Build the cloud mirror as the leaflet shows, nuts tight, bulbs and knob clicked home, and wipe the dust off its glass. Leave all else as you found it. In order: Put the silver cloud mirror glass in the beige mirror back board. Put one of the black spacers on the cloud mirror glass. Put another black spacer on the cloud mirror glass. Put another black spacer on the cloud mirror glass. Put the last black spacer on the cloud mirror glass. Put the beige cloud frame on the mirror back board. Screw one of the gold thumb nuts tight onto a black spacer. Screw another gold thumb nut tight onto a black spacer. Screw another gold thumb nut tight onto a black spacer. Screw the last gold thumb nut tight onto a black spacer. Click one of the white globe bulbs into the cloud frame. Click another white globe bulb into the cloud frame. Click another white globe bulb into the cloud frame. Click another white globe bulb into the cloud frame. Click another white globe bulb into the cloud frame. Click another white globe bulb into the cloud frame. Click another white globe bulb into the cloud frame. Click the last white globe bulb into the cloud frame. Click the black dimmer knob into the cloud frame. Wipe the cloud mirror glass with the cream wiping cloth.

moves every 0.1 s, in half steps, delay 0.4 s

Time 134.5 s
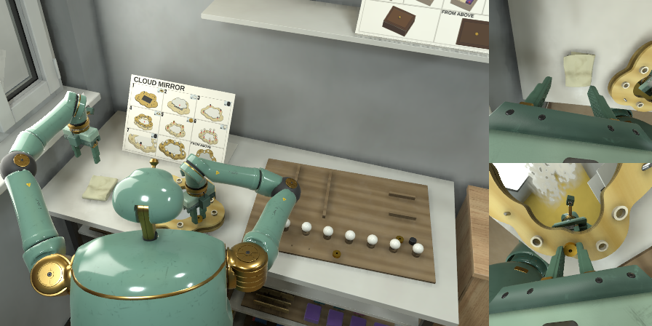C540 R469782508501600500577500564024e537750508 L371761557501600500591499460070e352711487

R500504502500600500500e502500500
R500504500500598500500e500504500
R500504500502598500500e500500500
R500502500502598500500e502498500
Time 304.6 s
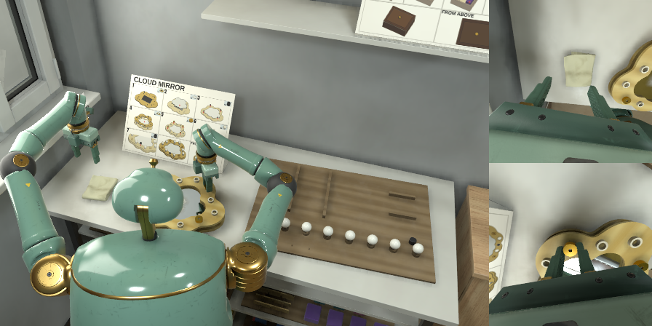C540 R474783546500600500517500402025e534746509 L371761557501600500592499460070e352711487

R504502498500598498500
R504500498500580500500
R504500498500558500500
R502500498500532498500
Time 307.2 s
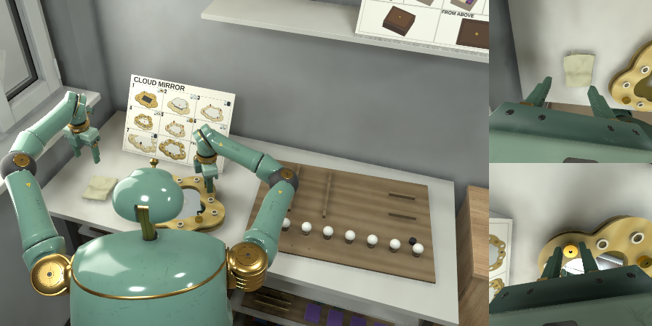C540 R475783546500600500536500407033e535740508 L371761557501600500591499460070e352711487

R500498500500398502500
R500498500500396500500
R500498498500396500500
R500498498500396500500
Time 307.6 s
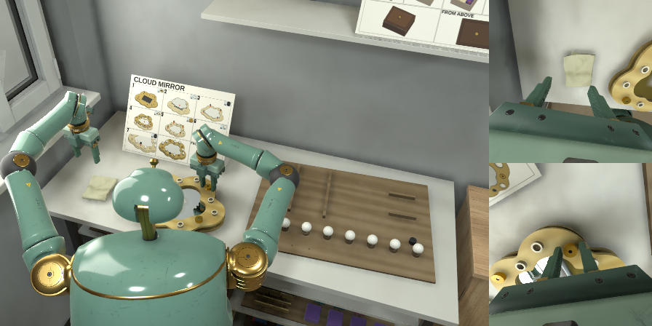C540 R475783546501600500592499461033e536736508 L371761557501600500591499460070e352711487

R500498500500396500500
R500498498500396500500
R500498498500398500500
R500498498500396500500
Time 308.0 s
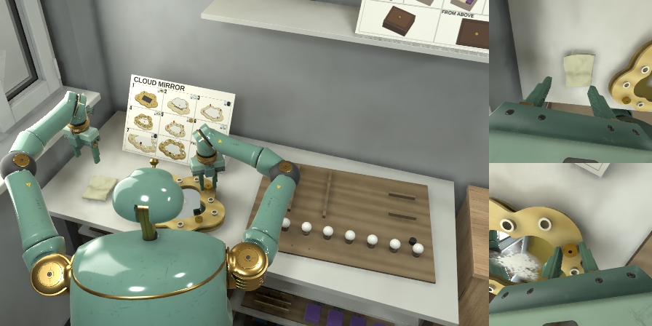C540 R475783546500600500593500537033e536732507 L371761557501600500591499460070e352711487

R500498498498396502500
R502500500498398500500
R502500500500396500500
R500498498500396500500
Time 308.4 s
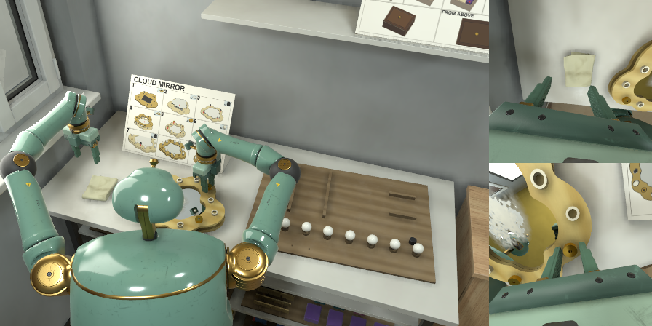C540 R475783546501600500539500592033e535729506 L371761557501600500591499460070e352711487

R500496498500398500500
R500498498500396500500
R500498500500396502500
R500498500500396500500
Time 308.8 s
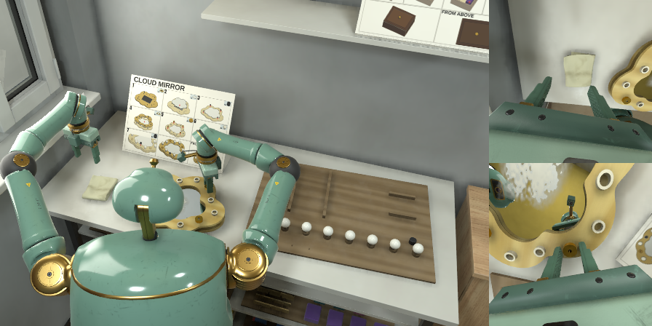C540 R475783546501600500461501592033e535726506 L371761557501600500591499460070e352711487

R500498498500408500500
R500498498500430500500
R500498498500456500500
R500498498500480500500
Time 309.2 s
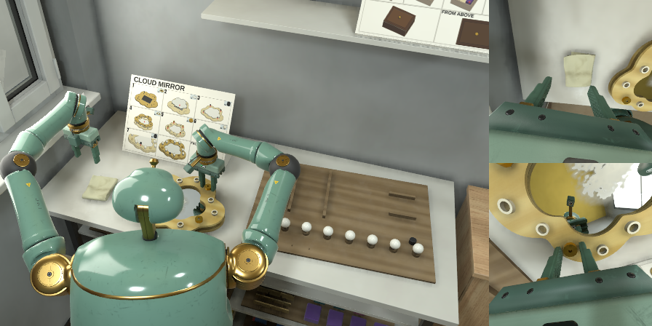C540 R475783546500600500407500537033e535724505 L371761557501600500591499460070e352711487

hold
hold
R500500498500502500495
hold
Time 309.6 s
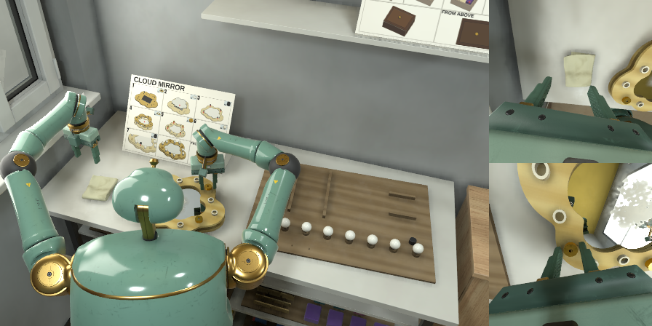C540 R475783546500600500401500484033e535723505 L371761557501600500591499460070e352711487

hold
hold
R500498500500500500472
hold
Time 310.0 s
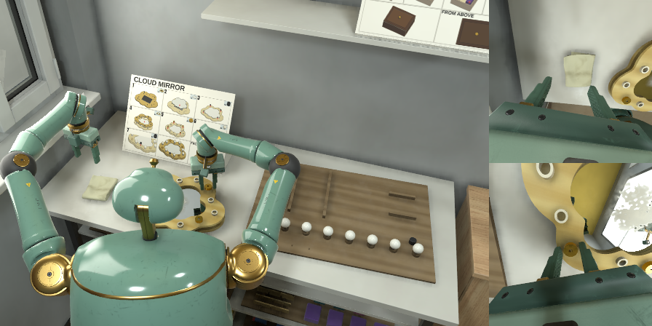C540 R475783546500600500402500482028e535723505 L371761557501600500591499460070e352711487

hold
hold
hold
hold
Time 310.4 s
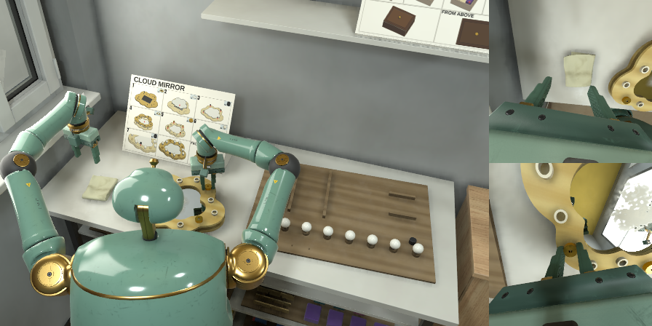C540 R475783545500600500402500482023e534723505 L371761557501600500591499460070e352711487

R500498500500512500500
R500498500500532500500
R500498500500558500500
R500498498500586500500e502514504
R500498498500600500500
R500498498500604500500
R500498498500604500500
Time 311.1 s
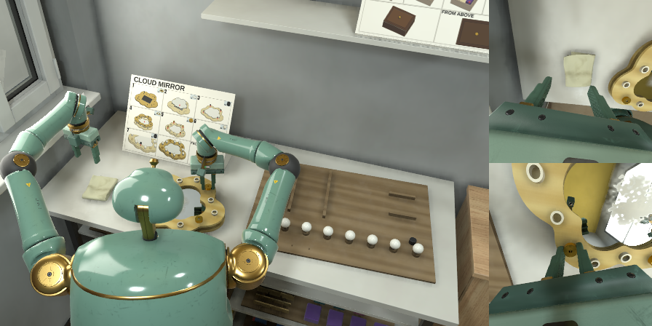C540 R475783545500600500400500506023e534723505 L371761557501600500591499460070e352711487

R500498498500604500500
R500498498500604500500
R500498498500604500500
R500498498500604500500
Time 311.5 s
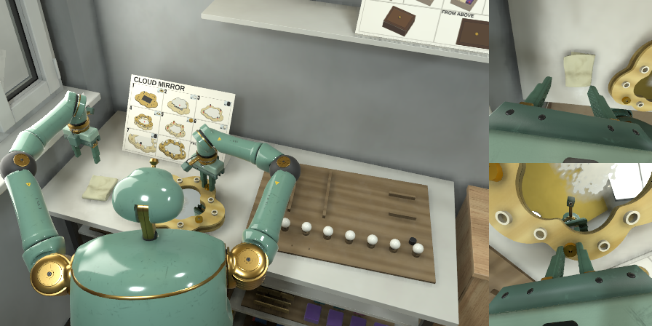C540 R475783545500600500433500574023e535726506 L371761557501600500591499460070e352711487

R500498500500604500500
R500498500500604498500
R500498500500604498500
R500498500500604500500
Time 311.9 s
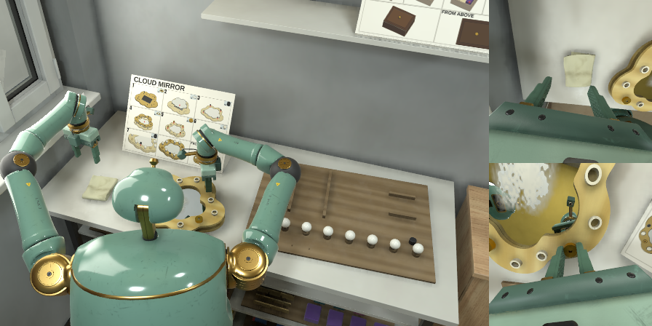C540 R475783545500600500496500600023e535728506 L371761557501600500591499460070e352711487

R500498500502604500500
R500498500502604500500
R500498500502604500500
R500498500502604500500
